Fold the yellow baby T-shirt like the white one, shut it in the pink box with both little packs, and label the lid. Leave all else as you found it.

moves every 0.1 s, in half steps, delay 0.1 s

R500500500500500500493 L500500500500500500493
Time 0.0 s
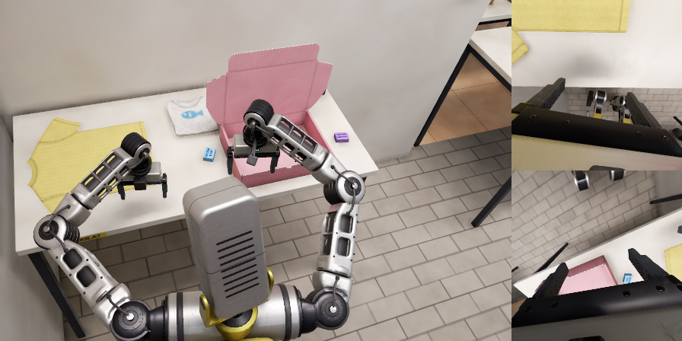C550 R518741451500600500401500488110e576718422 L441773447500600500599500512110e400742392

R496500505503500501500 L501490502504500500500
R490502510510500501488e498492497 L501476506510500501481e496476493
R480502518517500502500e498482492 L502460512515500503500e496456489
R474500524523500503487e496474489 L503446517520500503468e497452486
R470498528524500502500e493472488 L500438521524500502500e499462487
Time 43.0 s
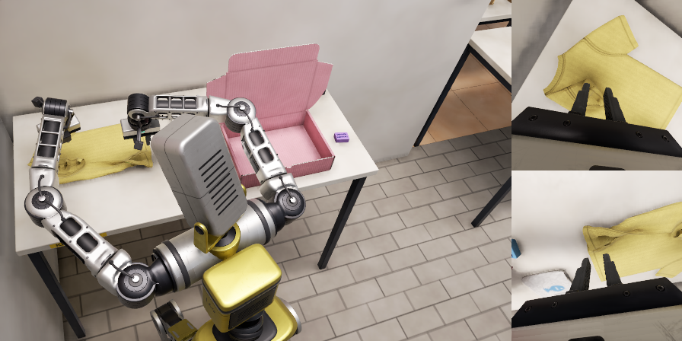C550 R431771498491597524405499468024e508723488 L369769492477593529578500563024e392733406

hold
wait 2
R499500498 L498500497 B501500498
R497500495 L498500492 B502500495
R497500490500498500500 L498502488500498500500 B502500491
R496500489 L496500484 B503500488
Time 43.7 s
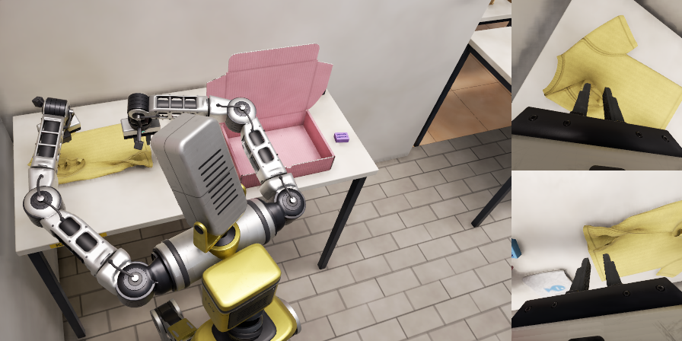C550 R432771498492597524405500468024e508723488 L369769493477593529578499562024e391733406

R494500485500496500500 L494500478500496500500 B505500486
R489500481500496500500 L490500471500494500500 B506500483
R484500477500494500500 L488502466500494500500 B506500481
R484498472500494500500 L485498460500494500500 B506500479
R481500470500494500500 L482500455500494500500 B507500478
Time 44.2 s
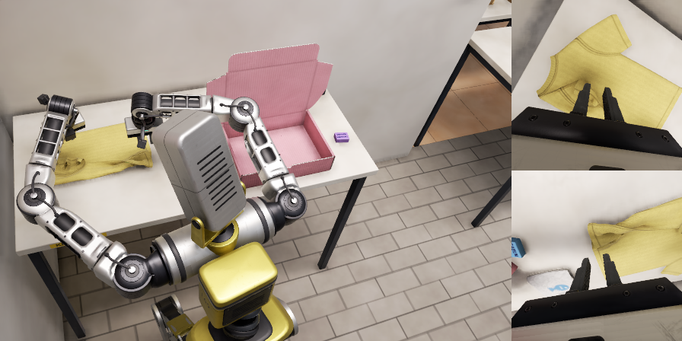C550 R434771500492597524405500470024e511722489 L372769496477593530579499561024e387733408

R478500469500492500500 L478500453499494498500 B507500478
R475500468500492500500 L477502451499492498500 B507500478
R475500468500492500500 L477500451500492500500 B507499479
R476500470500492500500 L477500451500492500500 B506499480
R477500472500492500500 L476500454498492501500 B506500481
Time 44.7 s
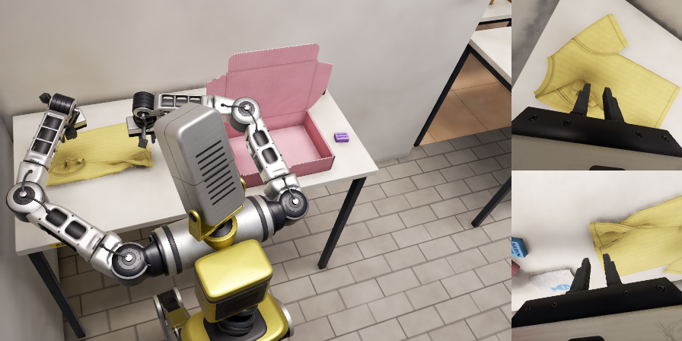C550 R435771500493597524404500471024e512722488 L373769497478593531580499560024e380734410

R475500473500492500500 L477500455500492500500 B505500483
R475500475500492500500 L478500462500492500500 B504500486
R478500478500494500500 L480500465500494500500 B503500490
R483500482500494500500 L483500470500494500500 B502500493
R484500488 L485500478 B501500496
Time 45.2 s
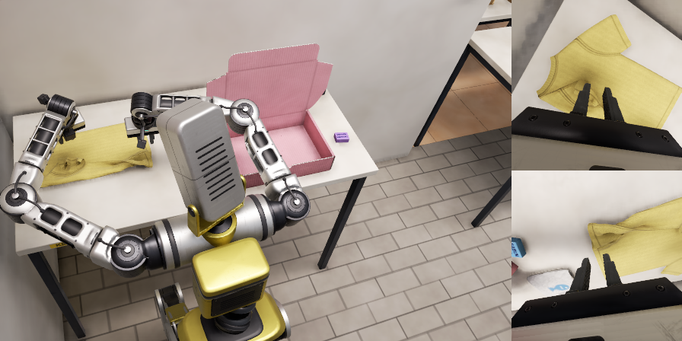C550 R434771499492597524405500470024e510722487 L371769495477593530579500561024e375735409

R489500493501496502500 L489498485499498498500
R492500493 L490500487499498498500
R493500495500498500500 L492502491
L497500495498498501500
hold
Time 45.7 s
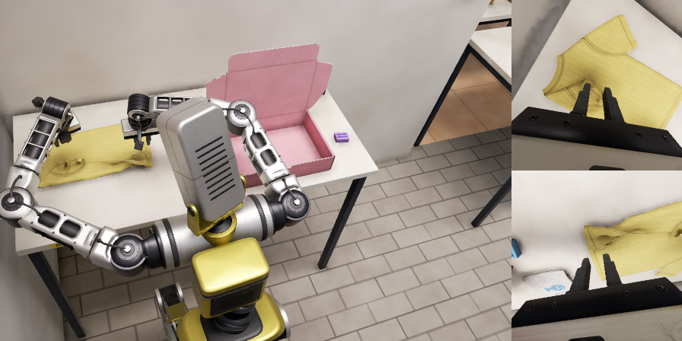C550 R432771498491597524405500468024e509723486 L369769492478593529578499562024e374736406

hold
hold
R495508507503500501504 L498510505499500498505
R488518516 L496522509496500498500
R482528524505500502500 L493534516494500497500
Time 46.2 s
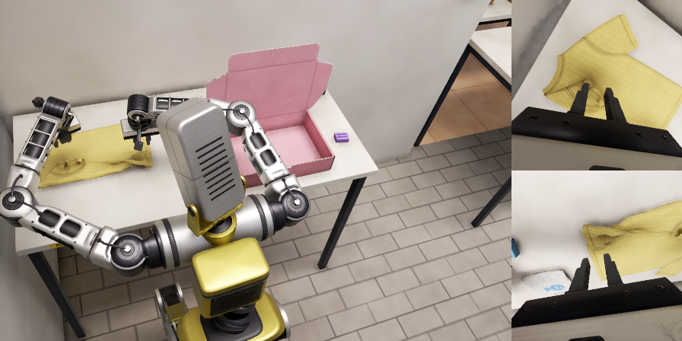C550 R431772499491596525405500468028e508723486 L369771493478593528578500563029e374736407

R477532532508500502503 L491538521493500495500
R475534533509498504500 L489542522493500492500
R474536531509498504503 L489542522494500494505
R475536533511500503500 L491542521493500495500
R477536532508500502500 L492542518493500495500
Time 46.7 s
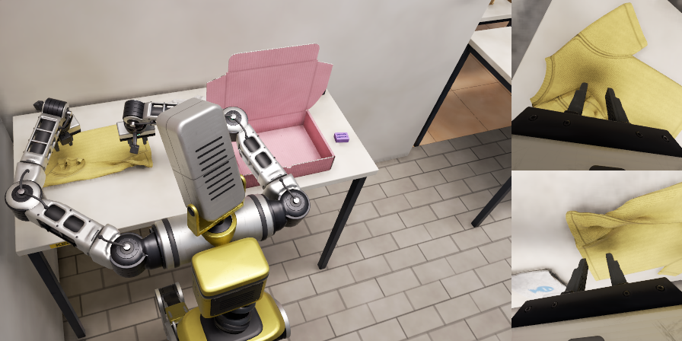C550 R425781507489594532406500467034e503728484 L367781498483596522578500563034e376739414

R483542526505500502500 L492544514493500495500
R487546517 L496544509495500496500
R493540508 L498536505496500498500
R498528504 L499526503496500498500
L501512502
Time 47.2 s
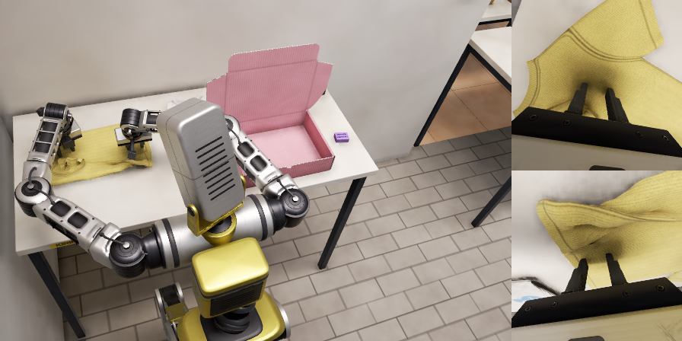C550 R421792512488593535406500467034e499735483 L365792501486598516578500563034e379743420

R500506500
R500506500500500500500 L500506500
hold
hold
R505506493 L505506493
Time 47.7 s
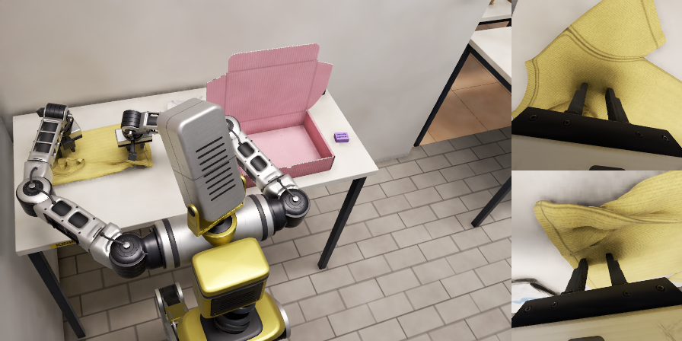C550 R421792512488593536406500467034e499736483 L365792501487598516578500563034e379743421

R512506484 L510506485
R521506472 L517506477
R526506465499502498500 L522506469500502500500
R528506464 L522504467
R526506465497502499500 L522504467499502498500
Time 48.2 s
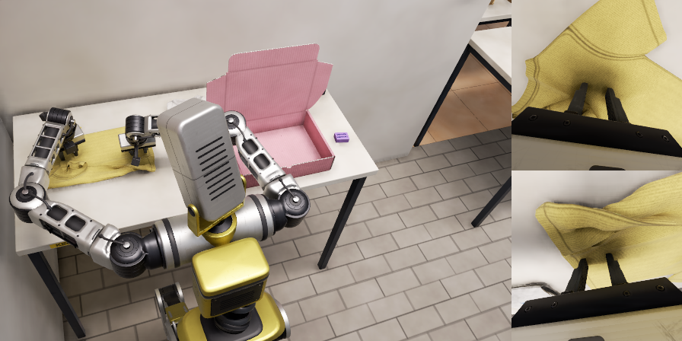C550 R425792506488592536405500468034e503734486 L369792496487598517578500562034e377744416

R526506465497502499500 L523504468497502499500
R526504465499502498500 L524504466
R526504465499502498500 L524504466499502498500
R526504465 L524504466499502498500
R525504463497502499500 L522504467
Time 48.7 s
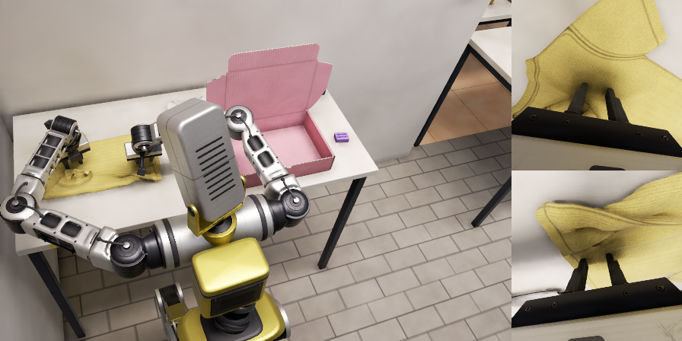C550 R432792497488592536405500469034e508730488 L375792488487598517579500561034e373744408

R527506462499504498500 L522504467
R527506462 L522506467499502498500
R527506462 L524506466
R525506463497502499500 L524506466498502501500
R525506463 L525506467498502501500
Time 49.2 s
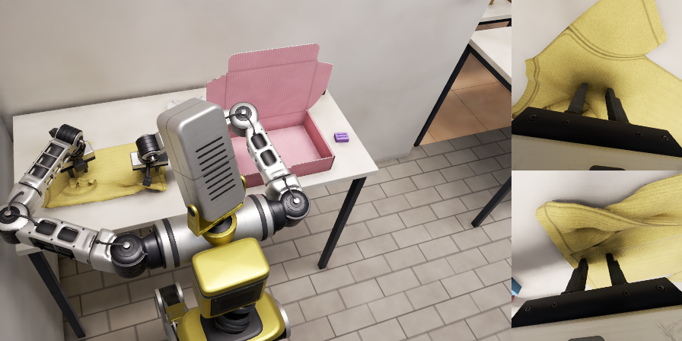C550 R438792488489592537404500471034e511727489 L382792479488598517580500560034e371744400

R526506465 L525506467
R526504465499502498500 L522506467499502498500
R522504469 L516506472
R515504478 L512506481
L507506489
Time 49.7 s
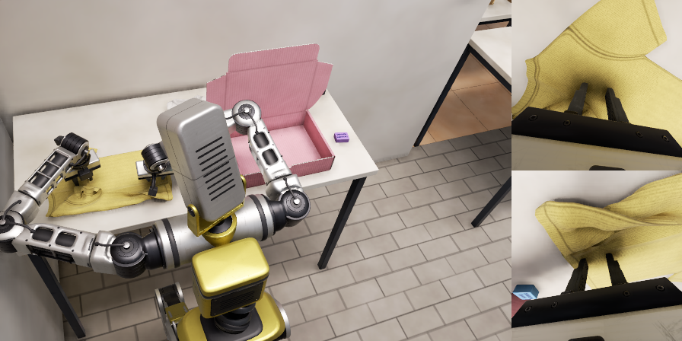C550 R443792479489592537404500472034e513725489 L387792472487598518581500558034e370745394

R504504495
hold
hold
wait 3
R503490498496508500500
R505472497490516503505
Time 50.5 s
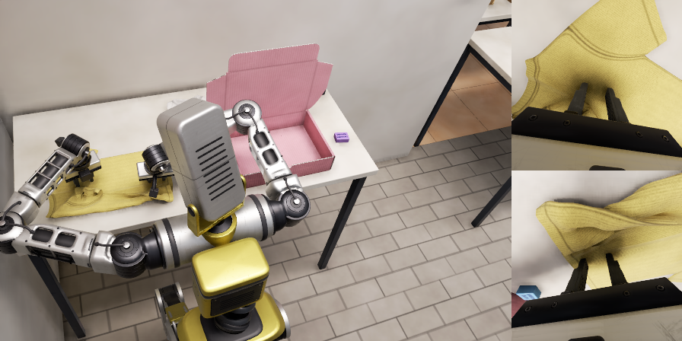C550 R444792479490593536404500473034e513725489 L387792471488598518581500558034e370745394

R506452499488522507500
R507442496487526510500
R508458491489530509500
R511480487490534506500
R513494486490534503500
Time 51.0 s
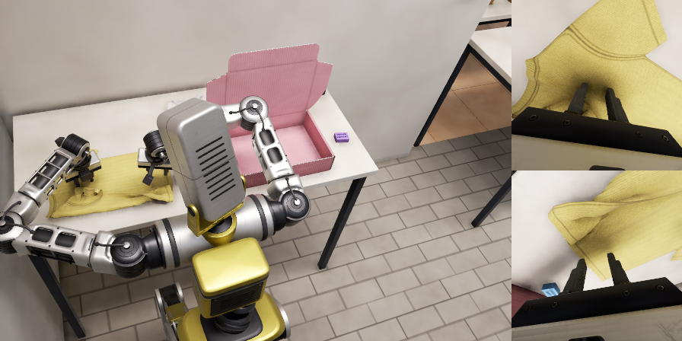C550 R446781477491595529400491497039e517721490 L387792471488598518581500558034e370745394

R514498485492534502500
R514498485492532502500
R513498483491532500500
R513498483491534500500
R511498482492534502500e502490496
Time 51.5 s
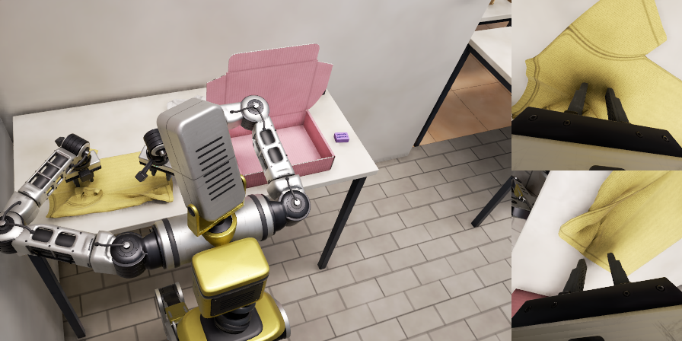C550 R450780473497597523405490529039e517721490 L387792471488598518581500558034e370745394

R512500484492532502500 Le501496502
R513500483492532502505
R513498483492534502500
R513496483490534503500
R513498486490532503497
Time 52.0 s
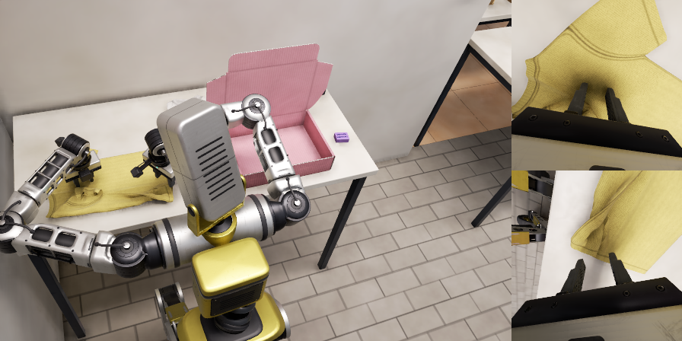C550 R454779468501599516419491558044e518719489 L387792471488598518581500558034e370744394

R513498486492532502500
R510498485492534502500
R510498485492534502500
R512498484492534502500
R511496482492532502500
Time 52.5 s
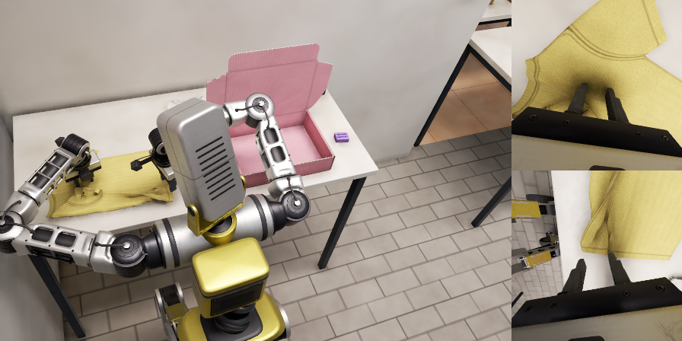C550 R457779464502600508441495581041e521719490 L387792471488598518581500558034e370744394

R511498482490532503506
R510498485490532503500
R507498489494526501500
R504498491497518502500
R502500496498508501506
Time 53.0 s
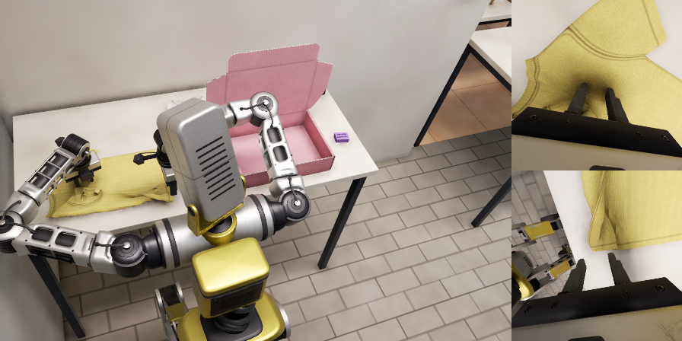C550 R459778460500600501465500594045e524718491 L387792471488598518581500558034e370744394

R502500499500502500497
hold
hold
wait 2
R497504499505500502500
R494508497512500505495
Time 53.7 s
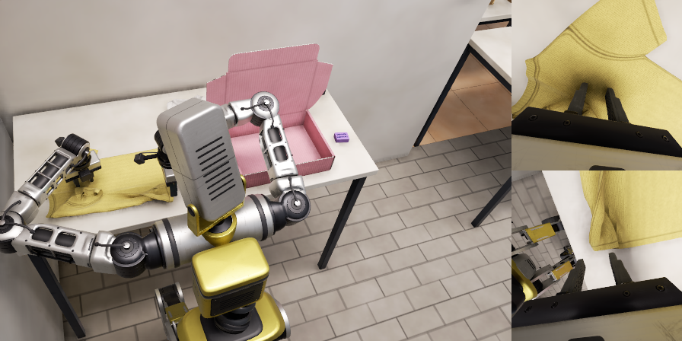C550 R460778460500600500467500594044e524718491 L387792471488598518581500558034e370744394

R492512493520500507500
R492514493524500510494
R491516492526500510500
R489514493526500510497
R491512492528500509500
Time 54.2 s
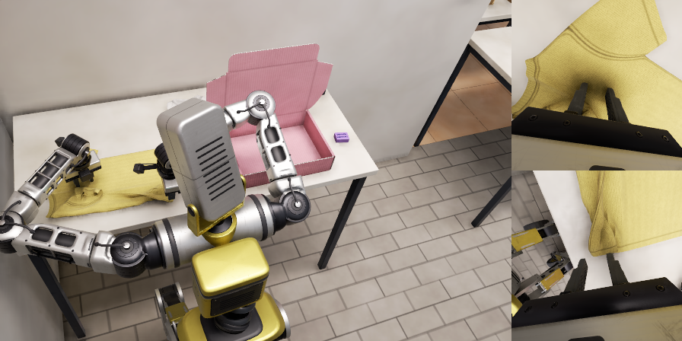C550 R458781458493598519468480593036e520713487 L387792471488598518581500558034e370744394

R492514493528500509500
R492522498526500509500e468480468
R492530502523500508497e467486470
R494530506518500508500
R498524504512500505500
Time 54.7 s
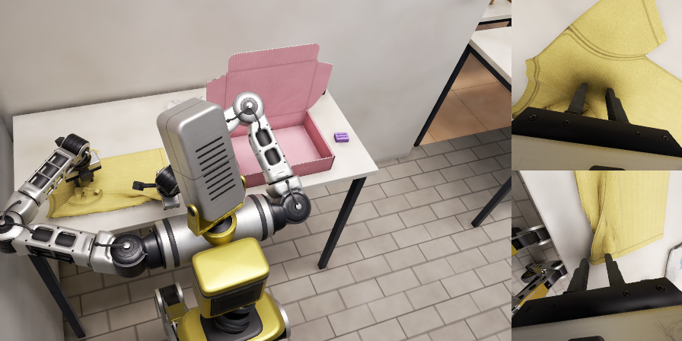C550 R455787457486590542471456585030e511708479 L387792471488598518581500558034e370744394

R499512503505500502500
R498504501
hold
hold
R500500500500500500497
R500502500
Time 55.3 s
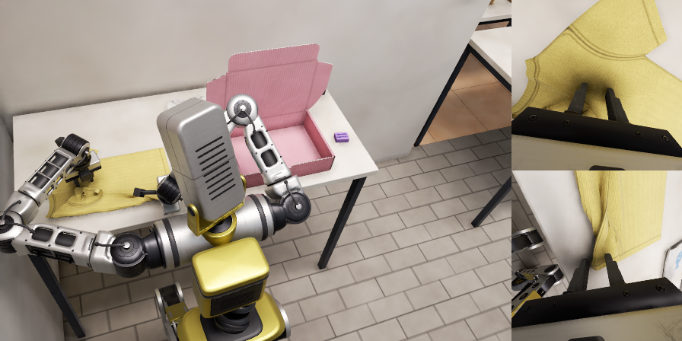C550 R455790458484587547472450582030e509708477 L387792471488598518581500558034e370744394

R501502502500500500493
hold
R499502503500500500494
hold
R498504501500500500495
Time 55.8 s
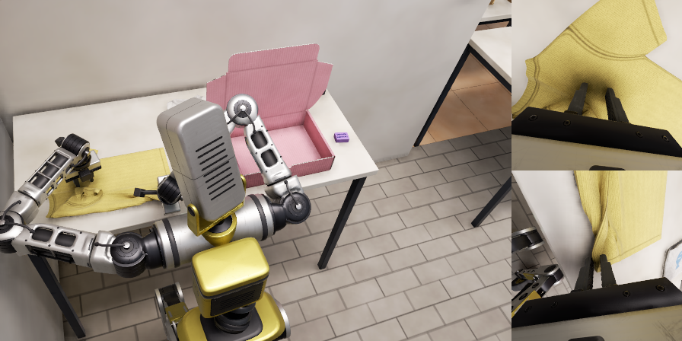C550 R455790458484587547472450582014e509708478 L387792471488598518581500558034e370744394

R498504501
R498502504500500500497
R498502505
R500502504500500500504
hold
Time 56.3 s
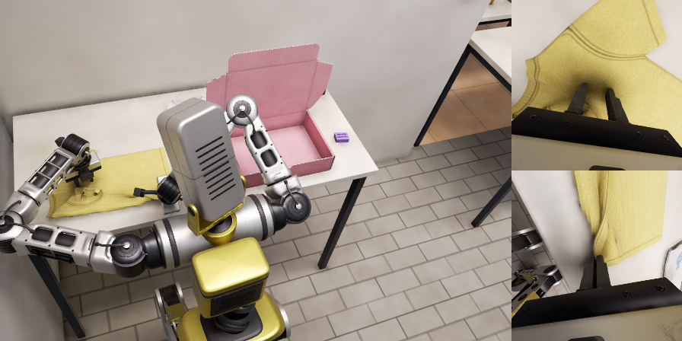C550 R455791459484587547472450582003e508709478 L387792471488598518581500558034e370744394

R500502500
R500502500500500500495
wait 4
R498502501
hold
hold
hold
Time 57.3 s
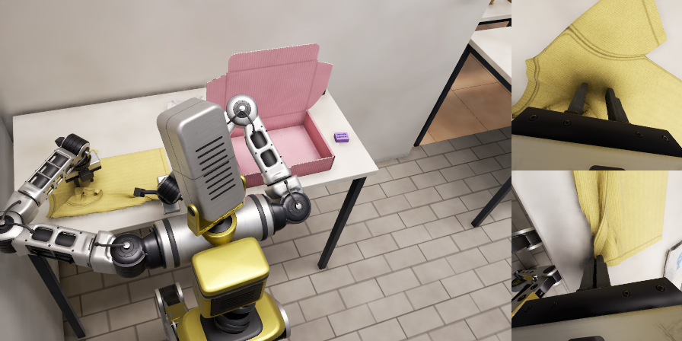C550 R455791459484587547472450582002e508709478 L387792471488598518581500558034e370744394

R502494499494500497500
R505486497485500494500
R508478493477500492500
R508472493472500491500
R506474499471500489500
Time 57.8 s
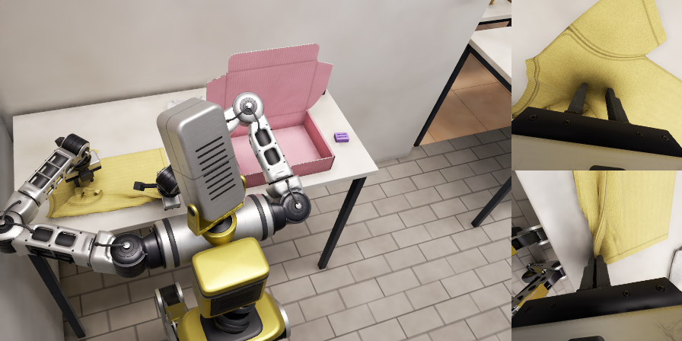C550 R456788458487592536470462587002e512710481 L387792471488598518581500558034e370744394

R501478506471500489500
R499480510469500490500
R499480510469500490500
R500482512471500489500
R499486514471500489500
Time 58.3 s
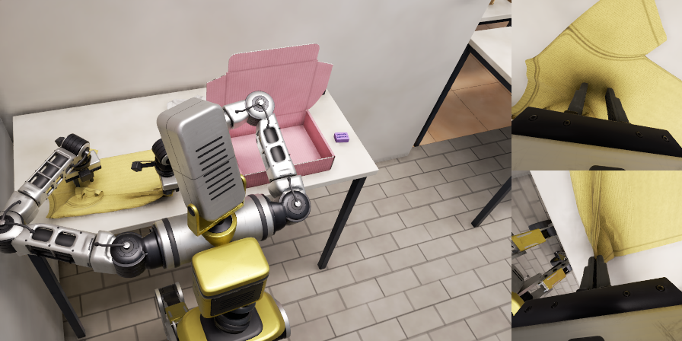C550 R456781460497600509467491594002e520715489 L387792471488598518581500558034e370744394

R495496519471500489500
R492506523471500489500
R493512525471500489500
R493512525472500491500
R491512526474500490500
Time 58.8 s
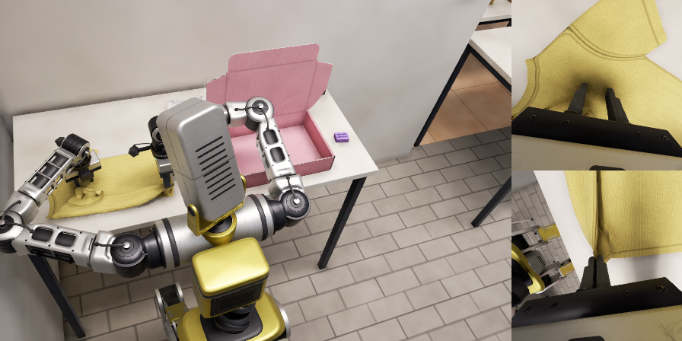C550 R455782465507598481468520593002e522725493 L387792471488598518581500558034e370744394

R491514526474500491500
R492518523477500492500
R494520522479500491500
R492520523479500491500
R492520523480500493500
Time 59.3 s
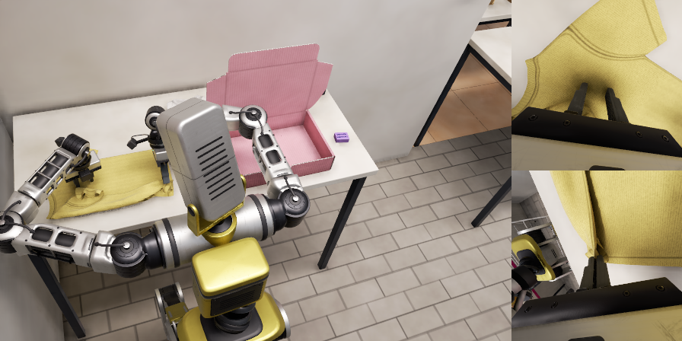C550 R453786472514590460470543585002e518735494 L387792471488598518581500558034e370744394

R494516517484500495500
R497512511489500497500
R498506505495500498500
hold
hold
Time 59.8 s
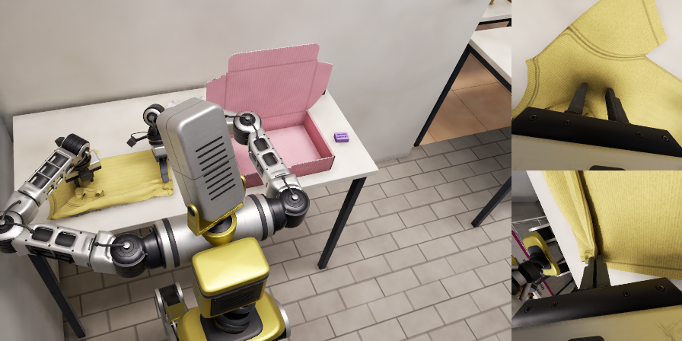C550 R452789475517585450472553580002e514741494 L387792471488598518581500558034e370744394

hold
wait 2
R497504506
R495506512
R495506512499500498500
R495506512
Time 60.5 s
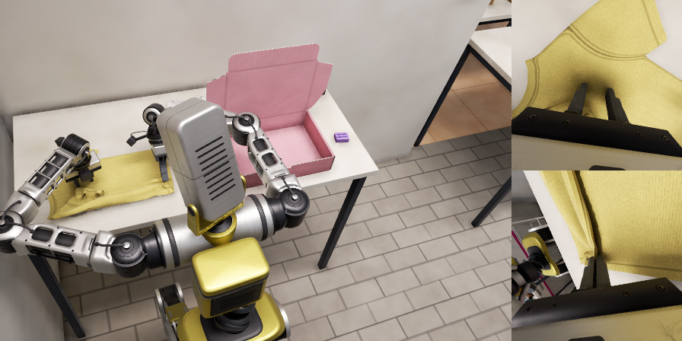C550 R452790477517585450472553580002e514741493 L387792471488598518581500558034e370744394

R496504509
hold
hold
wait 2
R499500503500500500514
R498498504
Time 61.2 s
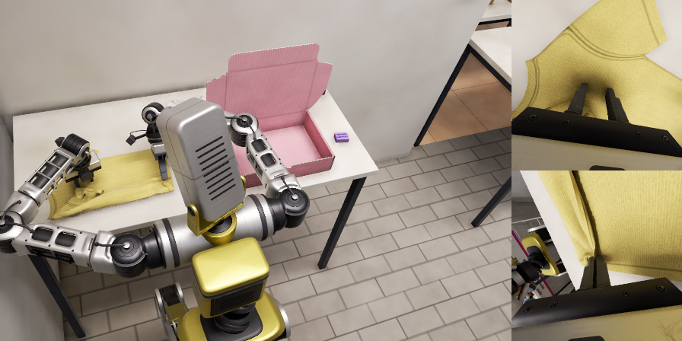C550 R451790478517585450472553580002e512742493 L387792471488598518581500558034e370744394

hold
R500500500
hold
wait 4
R498496505503500501505 L501492497498498497500
R496492509508500502500 L501476497499494494500
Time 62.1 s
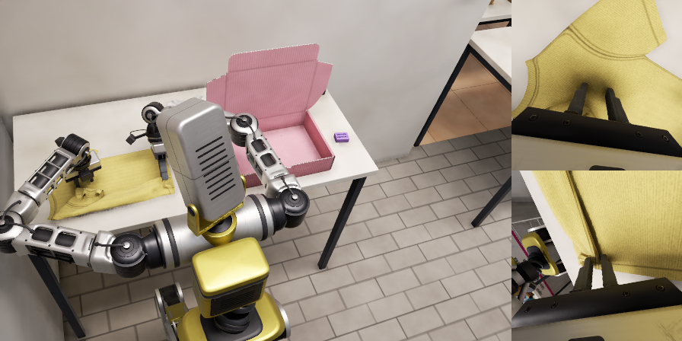C550 R451790478517585450472553580016e512742493 L387792471488598518581500558034e370744394

R494486515512500505500 L502452499500490491500
R494484517515500506500 L501442497500486488500
R493484520515500506500 L502454495500480491500
R495484519515500506503 L502476492499472494500
R496484521516500505500 L507488492497468495500
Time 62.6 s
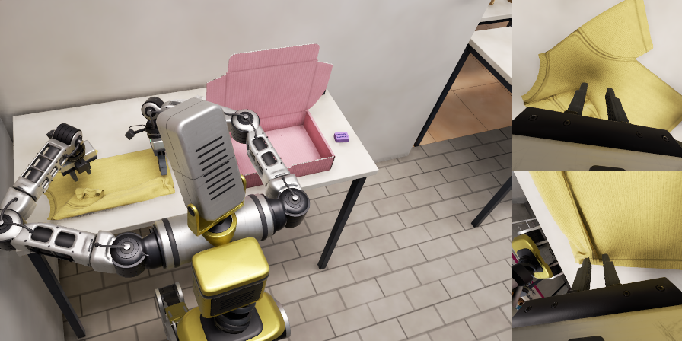C550 R449787482514590459470543585021e513737492 L388782470494599516574494567034e370741394

R494482522516500505500 L507492492497466495500
R493482520515500506500 L505494493497466495500
R493484520515500506503 L505496493497466495500
R496484521515500506500 L505494493496466498500
R496484521515500506500 L504494491496466498500e502490503
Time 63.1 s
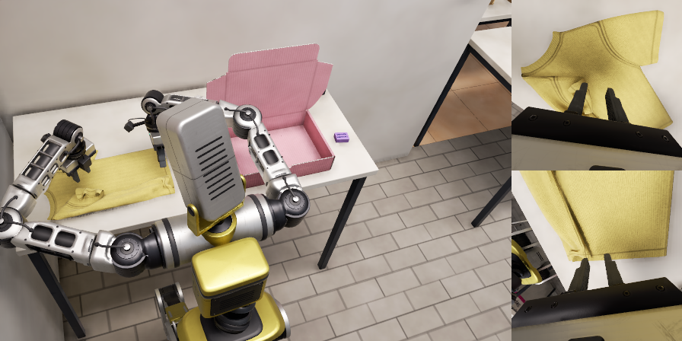C550 R448782488510596472469529590027e514732492 L389780468494599511549493587034e371740395

R494488522515500506500 L504494491497466495500e502492503
R492496527514500504500 L505496493497466495500e501494502
R492502530511500503500 L505496493497468495500
R493504532509500504500 L505494493497468495500
R493504532509500504500 L504494491495466496500
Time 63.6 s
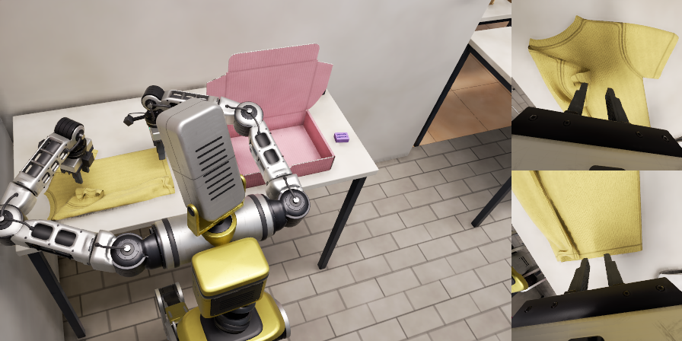C550 R446780495506599484468517593027e514729491 L390778466495600507520494598034e371739395

R493504532511500503500 L506494490496466498500
R493504532511500503500 L507496492498466497500
R494502533511500503500 L506496490497466495500
R494504533509500504500 L505494493497466495500
R493504532509500504500 L505494493498468497500
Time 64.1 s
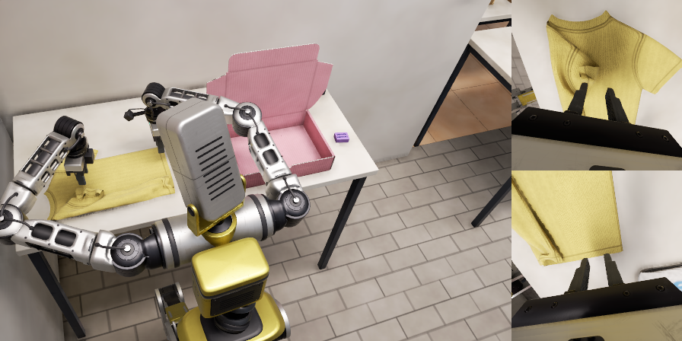C550 R444781503503600494467507594027e513729491 L392777463498600502488497599034e371738395

R495504524509500504500 L503496494496476498500
R495502516 L502498496496482498500
R498500508503500501500
L502500499
hold
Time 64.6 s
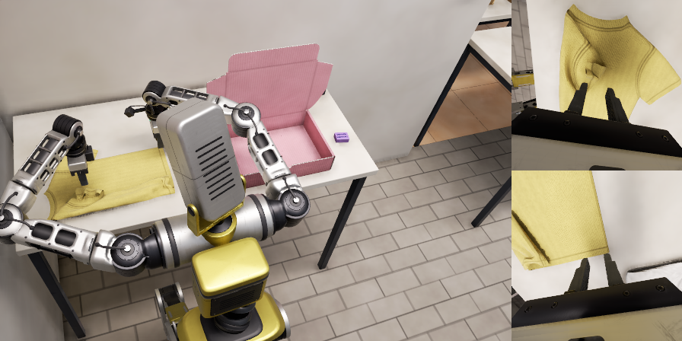C550 R443781509500600500467500594027e513729491 L393776462500600500467500595034e371738396

hold
hold
Le502478492
Le504468491
Le506464490
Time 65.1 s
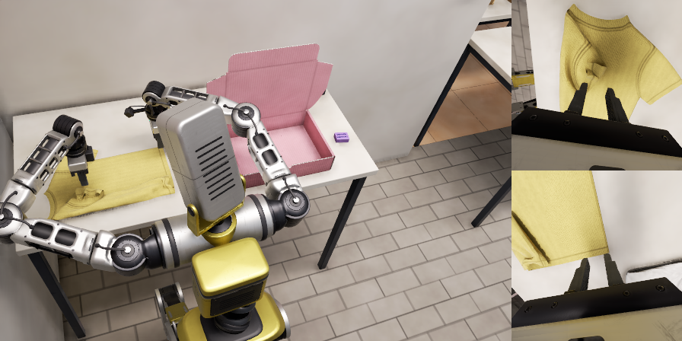C550 R443781509500600500467500594027e513729491 L393776462500600500468500595034e371736395

Re501492497 Le507464492
Le508460491
R500500500 Le509462492
Le509464492
Le512462493
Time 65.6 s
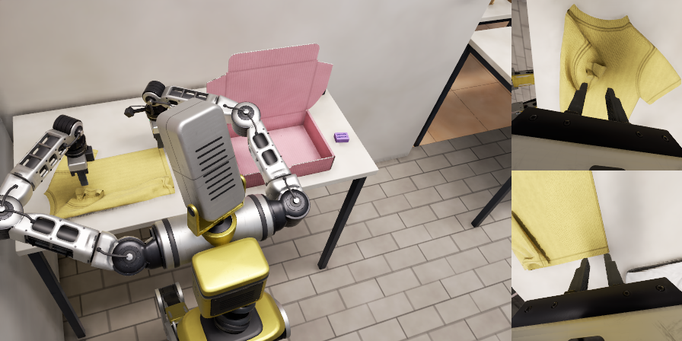C550 R443781509500600500467500594027e513728490 L393776462500600500468500595034e373726393

Le515458494
Le518458495
Le520456498
Le522456499
Le517466497
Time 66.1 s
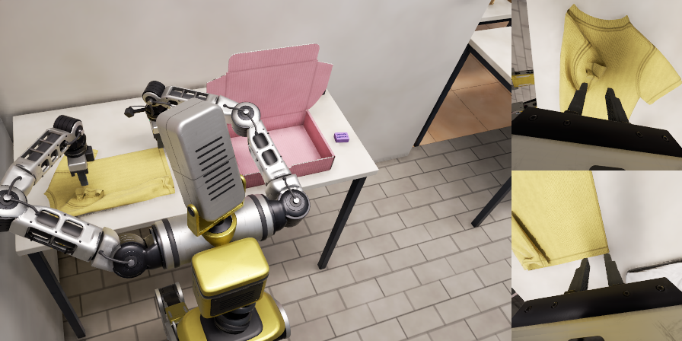C550 R443781509500600500467500594027e513728490 L393776462500600500468500595034e377715392

hold
hold
hold
hold
L501504497508500502500
L503510494515500506500e486522471
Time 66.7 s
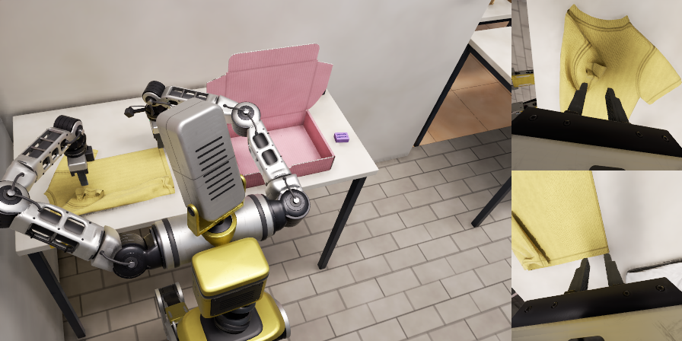C550 R443781509500600500467500594027e513728490 L393776462500600500468500595034e380711392

L505514488523498508500e479538455
L508518486528500509503e476550445
L509516488531500510500e477558444
L509516488529500511495e480562445
L508516486529500511500e485568449
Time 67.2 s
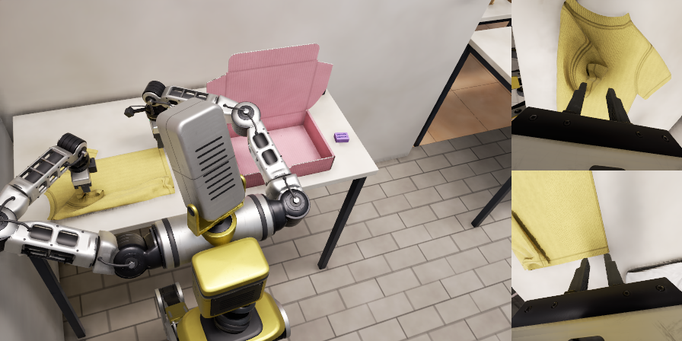C550 R443781509500600500467500594027e513728490 L394779459493597521468477592037e374721380

L508516486528500509500e489568449
L505524493525500507500e494562462
L501532502520500507500e497548474
L498532504515500506500e500532484
L499524503508500502500e500522491
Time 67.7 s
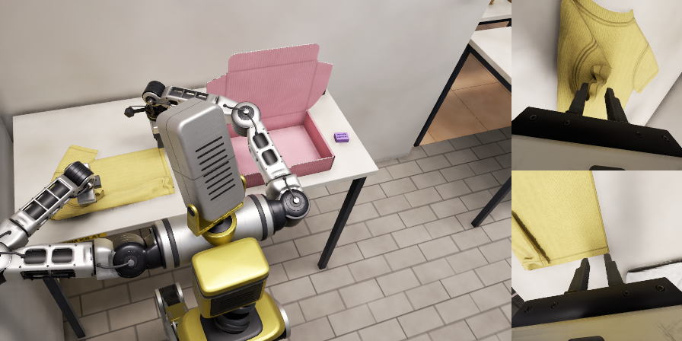C550 R443781509500600500467500594027e513728490 L396785457485588544471453584032e372738368

L501512502
L500504500
hold
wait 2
L501502502500500500494
L499502503498500501490
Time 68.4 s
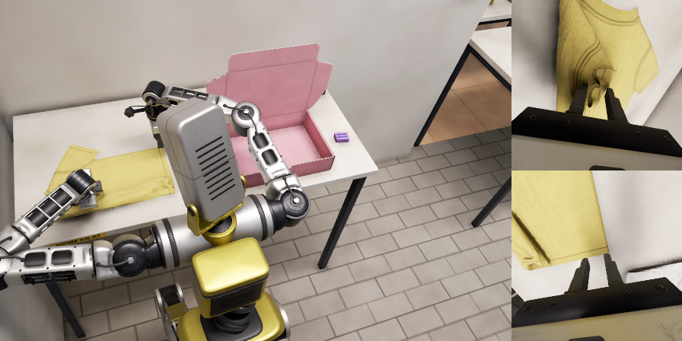C550 R443781509500600500467500594027e513728490 L396788457484587547472450582032e372741367

L499502503497500499490
L499502503497500499490
L499502503497500499500
L499502503496500498494
L498502501496500498500
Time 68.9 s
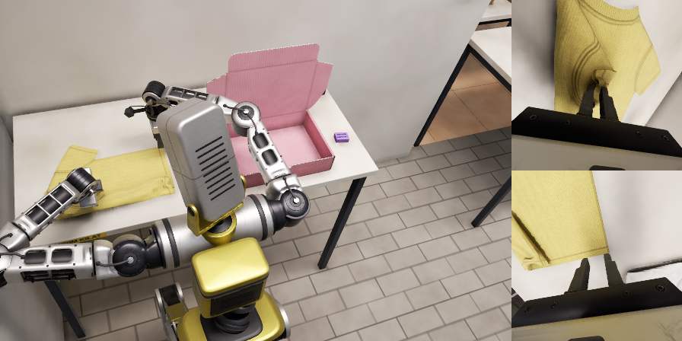C550 R443781509500600500467500594027e513728490 L396789458484588546471452583012e371739369

L498502501497500499495e498504505
L498504501497500499500
hold
hold
hold
